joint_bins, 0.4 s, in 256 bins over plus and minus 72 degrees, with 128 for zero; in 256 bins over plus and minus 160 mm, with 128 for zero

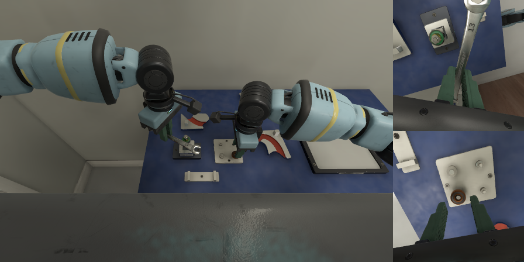R joints 79 35 -82 111 71 -92 -16, 401 -133 60, 0 0 -100, 100 0 0, 37. L joints 105 27 -99 107 92 -84 -40, 402 88 137, -5 3 -100, -87 50 6, 12. Torso joints 497. Base. Head 0 54. Camera 114 0 552, 59 0 -81, 0 -100 0

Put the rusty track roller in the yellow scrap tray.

126 128 127 126 125 130 127 86 127 131 127 138 126 130 155 0 128 128 128 128 128 128
